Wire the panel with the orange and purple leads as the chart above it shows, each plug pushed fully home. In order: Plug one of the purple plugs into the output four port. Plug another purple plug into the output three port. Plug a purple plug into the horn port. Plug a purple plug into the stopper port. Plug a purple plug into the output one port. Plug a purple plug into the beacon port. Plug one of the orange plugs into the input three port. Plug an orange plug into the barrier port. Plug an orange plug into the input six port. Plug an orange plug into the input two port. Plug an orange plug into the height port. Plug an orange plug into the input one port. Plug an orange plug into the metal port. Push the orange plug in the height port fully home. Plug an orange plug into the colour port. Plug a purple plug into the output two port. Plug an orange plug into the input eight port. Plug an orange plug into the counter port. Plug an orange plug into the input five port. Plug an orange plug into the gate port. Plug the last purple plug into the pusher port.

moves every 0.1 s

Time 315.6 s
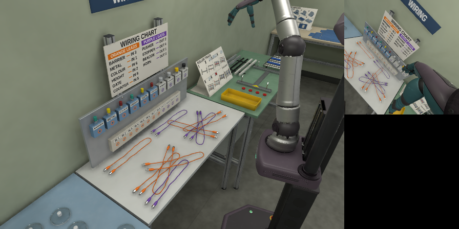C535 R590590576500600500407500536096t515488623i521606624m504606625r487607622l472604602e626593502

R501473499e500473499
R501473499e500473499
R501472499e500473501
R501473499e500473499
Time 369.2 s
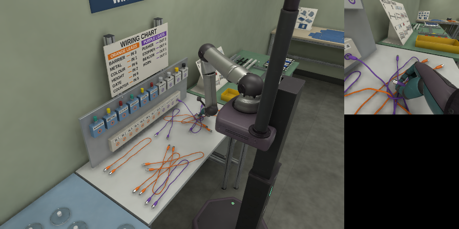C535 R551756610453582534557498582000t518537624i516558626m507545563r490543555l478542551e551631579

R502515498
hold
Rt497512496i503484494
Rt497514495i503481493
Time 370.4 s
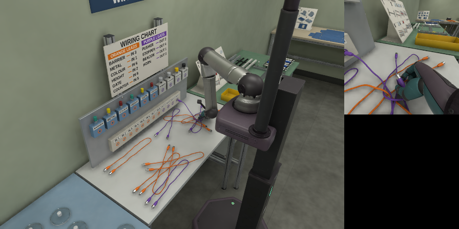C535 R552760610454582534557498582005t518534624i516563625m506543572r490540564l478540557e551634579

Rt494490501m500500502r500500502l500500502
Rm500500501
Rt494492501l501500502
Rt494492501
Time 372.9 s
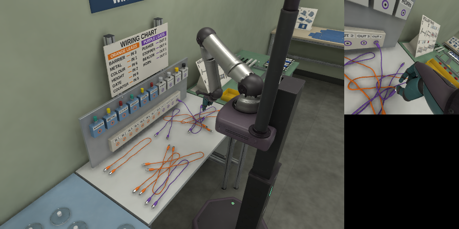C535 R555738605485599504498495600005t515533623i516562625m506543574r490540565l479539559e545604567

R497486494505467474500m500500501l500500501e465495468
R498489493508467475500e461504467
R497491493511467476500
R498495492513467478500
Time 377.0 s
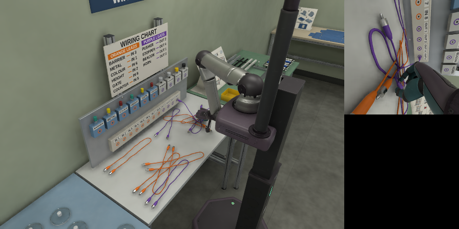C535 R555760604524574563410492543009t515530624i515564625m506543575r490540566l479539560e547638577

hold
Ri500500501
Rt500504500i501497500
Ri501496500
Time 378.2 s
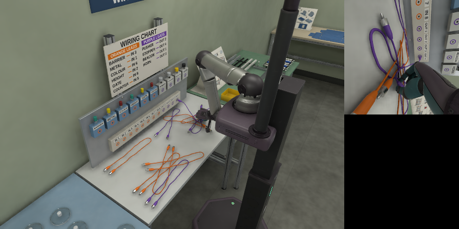C535 R555760604524574563410492543001t515535624i516559626m506544573r490540564l478539558e547639577

Rt503527489m500500497r500500497
Rm500500497r500500497l501501498
R501498499m500500497l501501498
R501490500m500500497r500500497l500500498
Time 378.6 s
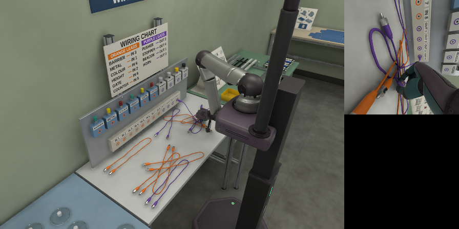C535 R555759604524574563410492543000t515536624i517559626m506544569r490540561l479540555e547638577

R500479501m500500497r500500497l500500498e504478501
R497464502500495501500e504465499
R492454504500488502500m500500497r500501497l500501498
R485455507500477504500
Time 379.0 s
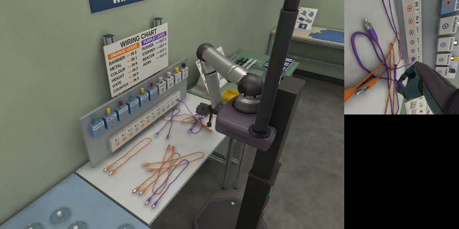C535 R553748605518574565407491536000t515536624i517559626m507544566r490541558l478541553e548628577

R479463511499467506500m500500497l500501498
R477473514498461508500
R476480516497459508500m500501498r500501499l500501499
R476485516496458507500
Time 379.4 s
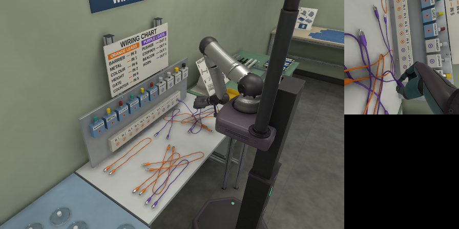C535 R543738610483575563402483493001t515536624i517559626m507544563r490542556l478542551e551620577

R474488516496458506500
R473492516495458506500r499502499
R472496517494458506500
R471500518494460505500
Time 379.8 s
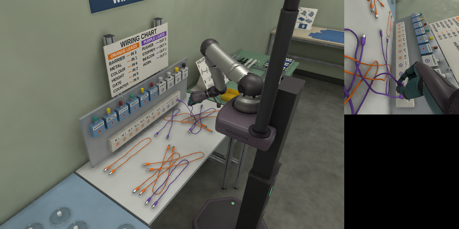C535 R532736615450576542418475449001t515536624i517559626m507545563r490543556l478542551e553623579

R469503519494463503500
R469506519495470502500
R470508518496478501500
R471511517498487501500
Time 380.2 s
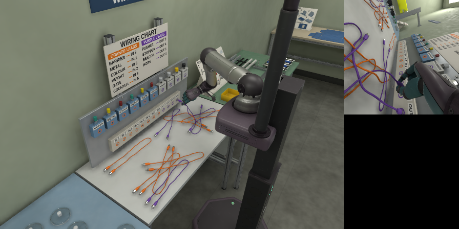C535 R521738620438577518441470426001t515536624i517559626m507545563r490543555l478542551e554636581

R473513517499493501500
R477513515
R484512512
R490508508
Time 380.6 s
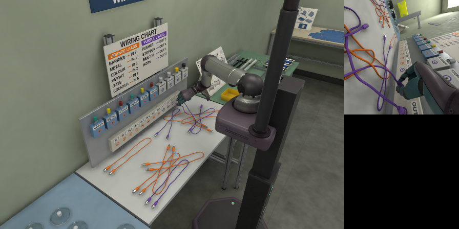C535 R514743625437577514444469423001t515536624i517559626m507545563r490543555l478542551e555646581

R494504504
hold
R498499500
hold
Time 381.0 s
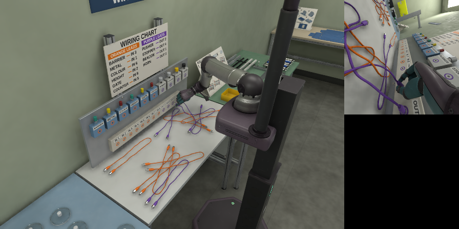C535 R512744626437576515444469424001t515536624i517559626m507545563r490543555l478542551e555648581

hold
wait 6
R500501500
R501503501
R501504501
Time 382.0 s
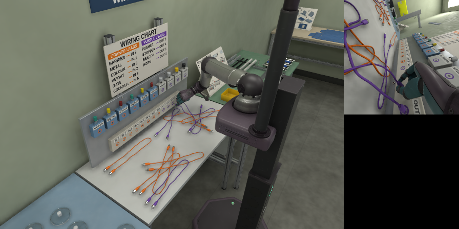C535 R512744627437576515444469424001t515536624i517559626m507545563r490543555l478542551e556649581

hold
hold
hold
R500498499498502497500
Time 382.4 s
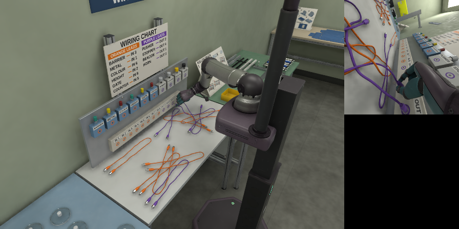C535 R512745627437576515444469424001t515536624i517559626m507545563r490543555l478542551e556650581

R499497498496504494500
R499496498495506492500
R499496498495506492500
R498497500496505495500
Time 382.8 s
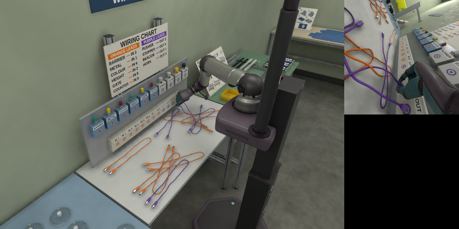C535 R512744627445582514436470429001t515536624i517559626m507545563r490543555l478542551e553647580

R496498502
R494499503
R494499504500500500500
R494498504
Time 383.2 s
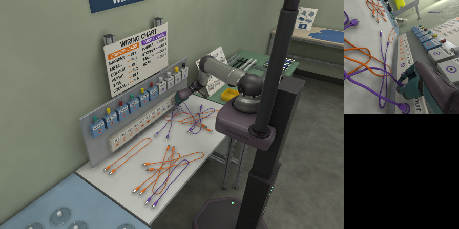C535 R511744628446583514435469431001t515536624i517559626m507545563r490543555l478542551e553647580

R495498505
R495498506
R495499506
R493499505
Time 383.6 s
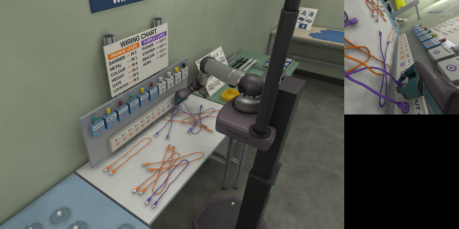C535 R510744629447584513435469430001t515536624i518559626m507545563r490543555l478542551e553649580

R492499504
R492498505
R492497506
hold
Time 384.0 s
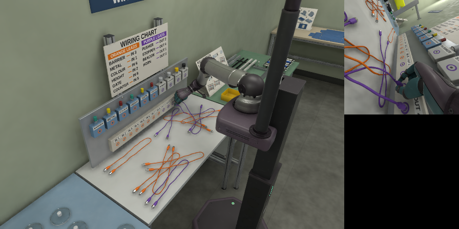C535 R509744629447584513435469430001t516536624i518559626m507545563r490543555l478542551e554649580

R493498506
R494499505
R495499504
R497499502
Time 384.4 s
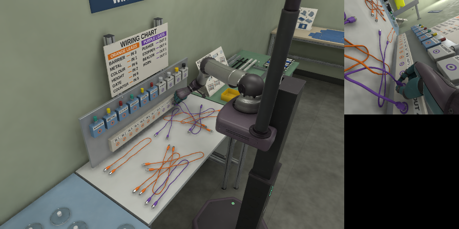C535 R509744630447584513435469430001t516536624i518559626m507545563r490543555l478542551e554649580

R500499499
hold
hold
R499499500
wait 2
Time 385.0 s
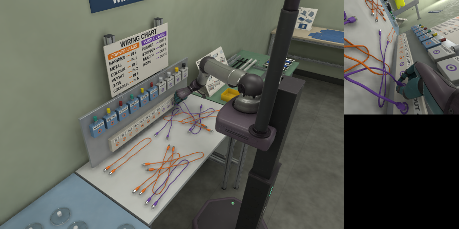C535 R509744629446583514435469430001t515536624i517559626m507545563r490543555l478542551e553648580

Rt502513496i501486495
R499499501t501500500i500499500
Rt500498500i500502500
Rt500496500i500504500
Rt499493499i499506499m500499503r500499502l500499501
Ri498506499m500499506r501496504l501498505
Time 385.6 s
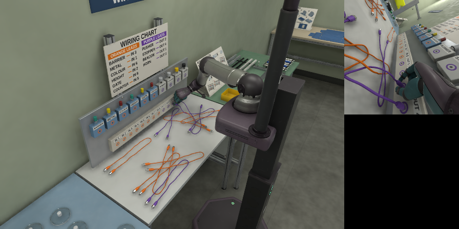C535 R509744630446583514435470430008t515531624i517563626m507544563r490543556l478542551e553649580

R501499499t500497500i498503499r500499505l500499503
Ri499500500m500500506r500499503l501499505
Rm500500502r500501505l501499504
R501498498m500500502
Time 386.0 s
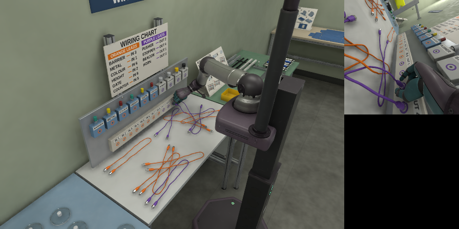C535 R509744630446583514435469430012t515528624i515566626m507544570r490541561l478540557e553649580

R505493496m500500502l500499502
R510485491r500500502l500500502
R517478483501496500500m500500502
R522474474502490499500m500500502r500499501
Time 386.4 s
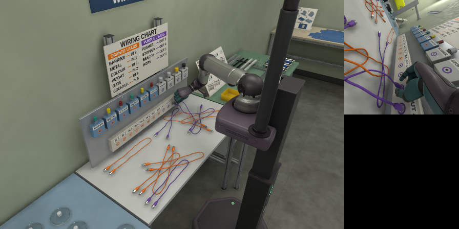C535 R511740628446583514435470430012t515528624i515566626m507543572r490541565l478539560e552643580

R525477465503480499500r500499501
R524485459505470499500
R521493455506462499500
R520497453507458500500
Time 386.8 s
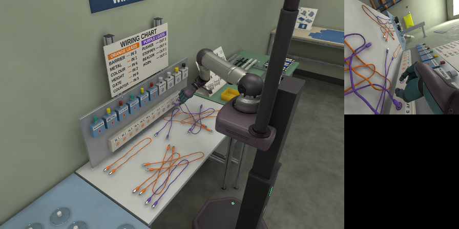C535 R519734615444583502459475412012t515528624i515566626m507543574r490540566l479539560e547636577

R519499452507457500500
R519500451507456501500
R519501452506456502500
R518501452506456503500
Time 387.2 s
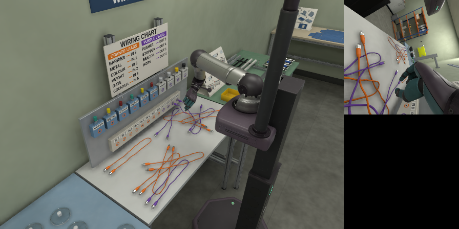C535 R526734598447583482507483402012t515528624i515566626m507543574r490540566l479539560e538635571

R518503454505457504500
R517506456504458504500
R516514464503464504500
R512524474502471503500
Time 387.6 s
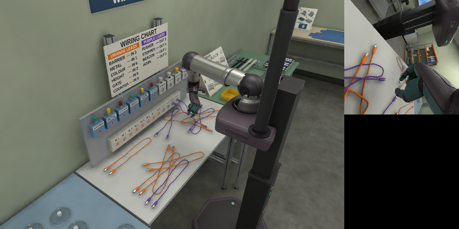C535 R532736582456582463552490415012t515528624i515566626m507543574r490540566l479539560e527634561

R508530484501480502500
R504531493501488500500
R502524498500494500500
hold
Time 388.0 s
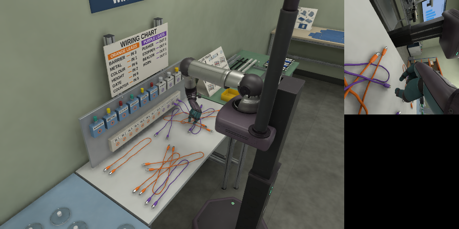C535 R534746578462582456567492426012t515528624i515566626m507543574r490540566l479539560e525642559

R501505500500499500500
hold
hold
hold
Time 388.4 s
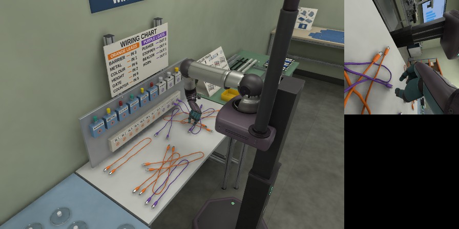C535 R534748579463582456568492427012t515528624i515566626m507543574r490540566l479539560e525643559

hold
R501500500
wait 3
R498508498500501500500
R495517496500502500500
R494525494
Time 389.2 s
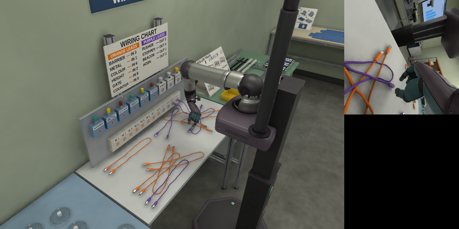C535 R533751578462582456567491426012t515528624i515566626m507543574r490540566l479539560e525645559

R494528493500502500500
R497526494
R499522497
R500514499
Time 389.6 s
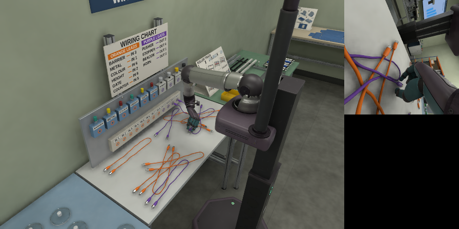C535 R532760577462582457566491425011t514529624i515566626m507543574r490540566l479539560e527652560

hold
hold
hold
Rt503504501i501494500
Rm499500501
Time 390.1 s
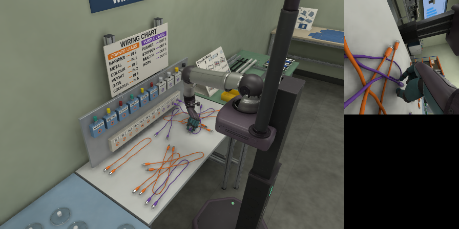C535 R532760577462582457566491425010t512530624i515566626m507543574r490540566l479539560e527653560

Rt503504500i501493499
Rt503507500i500497499
Rt503507499
Rt503506500
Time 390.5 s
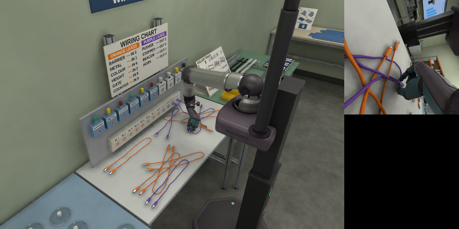C535 R532760577462582457566491425005t512535625i515566626m506543574r490540566l479539560e527653560

Rt503506500
hold
Rt503502499
Rt504512496i502486497m500500498r500500499l500500499
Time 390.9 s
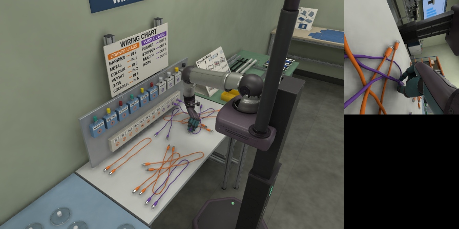C535 R532760577462582457566491425002t512537625i515566626m506543575r490540566l479539560e527653560

Rt505521492i504477493m500500497r500500497l501500497
Rt505526489i505471489
R499503499501500501500m500500497r500500497
Rm500500497r500500497l501500497
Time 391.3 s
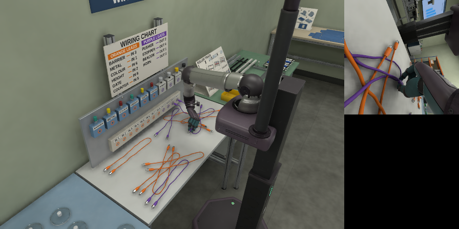C535 R532760576462581456566490425000t514541624i517565626m506544571r490540563l479539557e527653560

Rm500500497
R501503500t504525488i503469487m500500497r500500497
R501494500t505527486i504467485m500500497r500500497l500500498
R501482500t505528486i504467485m500500497l500500498
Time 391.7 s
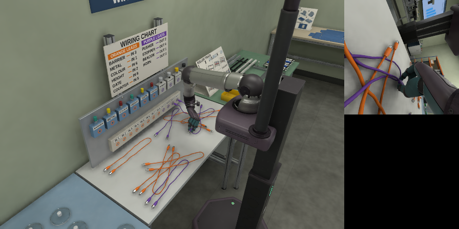C535 R532760577462582457566491425000t513542624i515565626m506544567r490540560l479539554e527653560

R501464502501502500500m500500497r500501498l500500498
R504452507501506500500t504521491i505474490m500500497r500501498l500501498
R510449520500514500500t503513495i503482494m500500497
R516451533499523500500t503514495i501481494m500501498r499501499
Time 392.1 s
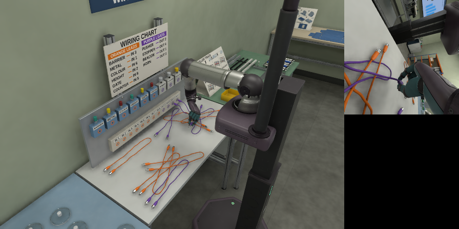C535 R532746579459582460561492421000t513541624i521564626m506544564r491541557l479540552e526641560

R522455546498532500500t504517493i498479492l500501499
R525457553498537500500t504515495i500482494r499501499
R527459556498540500500t504515494r500502499
R528460556498541500500l500501500e554473534
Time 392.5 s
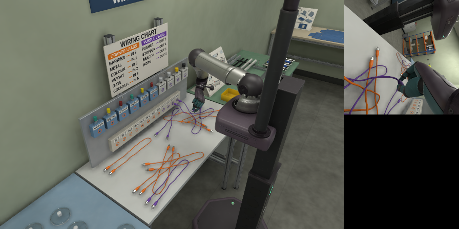C535 R539731597447582478525490404000t514540624i515564626m506545563r490542556l478541551e539632571

R528458555498542500500t503519492i504479492e556467529
R527456554498542501500t501517493i503481493
R525455555498542501500t500514495i502484495
R522456556498541501500i502484495
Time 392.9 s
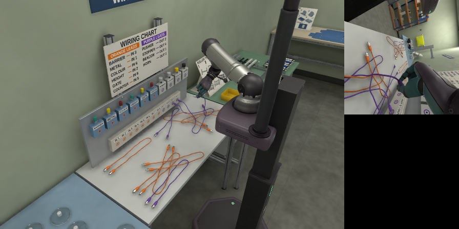C535 R548717617442581504476487404000t514540624i515564626m506545563r490543556l478542551e556621580

R520459554499538501500t501517493i503481493
R517462550499535501500t502521491i504478492
R509470543500528501500t502524489i504475490
R500478537500521501500t502526488i505472489
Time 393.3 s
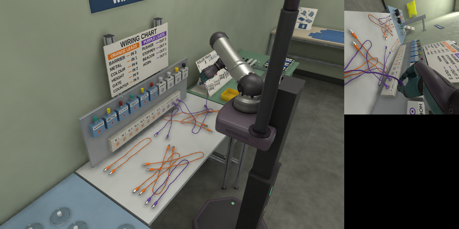C535 R554704636448581526438485423000t514540624i515564626m506545563r490543556l478542551e566614581

R489487531500513501500t503529486i506469487
R482493528t503527488i506471488
R476498524501503500500t504528486i506469486
R473501522t502521491i504476491
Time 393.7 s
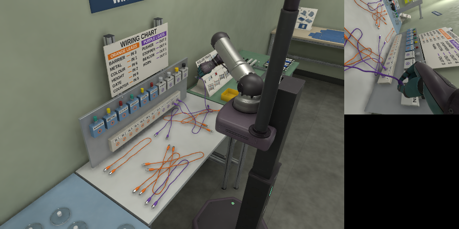C535 R549701647451581531430484430000t513541624i515564626m506545563r490543556l478542551e567616582

R472503519501501500500t501514495i503484495m500501499l500500499
R473504518m500501500
R478503515
R484503511
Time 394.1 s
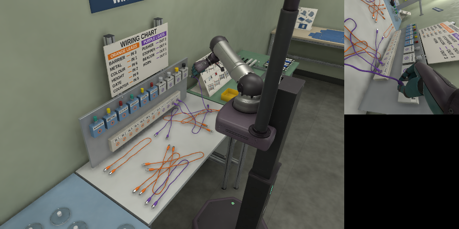C535 R540702654451581532429485431000t512540624i516564626m506545562r490543556l478542550e566621584

R490502507
R494501504
R496499502
R497499501
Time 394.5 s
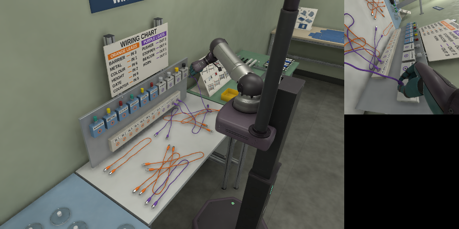C535 R537703657451581532429485431000t512540624i516564626m506546562r490543556l478542550e566624584

R498499499
R498499499
hold
hold
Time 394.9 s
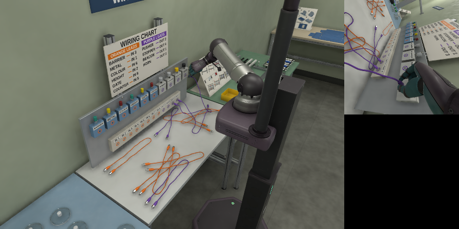C535 R536703657451581532429485431000t512540624i516564626m506546562r490543556l478542550e566624584

hold
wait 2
R500499498
R500499497
hold
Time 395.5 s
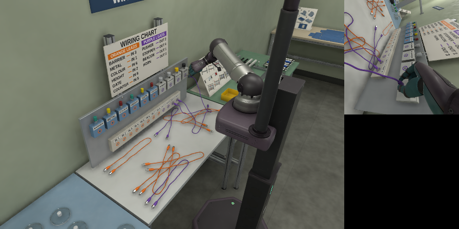C535 R536703657451581532429485431000t512540624i516564626m506546562r490543556l478542550e566624584

hold
hold
R500500500500503501500
R500502501501506501500
R499502502
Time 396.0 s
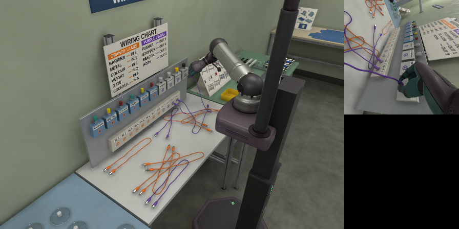C535 R536704657451581534427484433000t512540624i516564626m506546562r490543556l478542550e566624584

R497501502
R496499502500501500500
R496499502
R497499501
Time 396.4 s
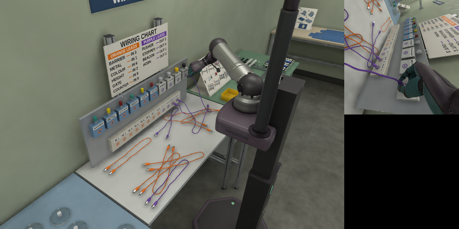C535 R534704658452580535426484435000t512540624i516564626m506546562r490543556l478542550e565624584

R498499500
hold
Rt502517493i502483494l501500501
R499499499t503520492i503480493
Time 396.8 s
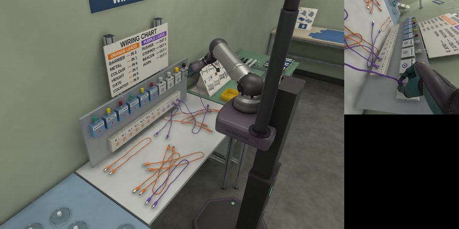C535 R534704659452580535426484435000t512540624i516564626m506546562r490543556l478542550e565624584

Rt503523490i503477491
Rt503525489i504474490
Rt504528487i504471488
R499499499t504530485i503469486
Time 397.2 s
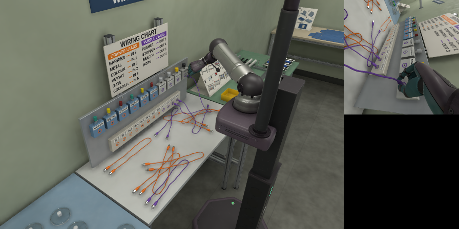C535 R534704659452580536425485435000t510542623i520560626m506546562r490543556l478542551e566624584

R497500500501498501500t506530485i499473487
R495499501501497501500
R493498502t510528485
R493497503
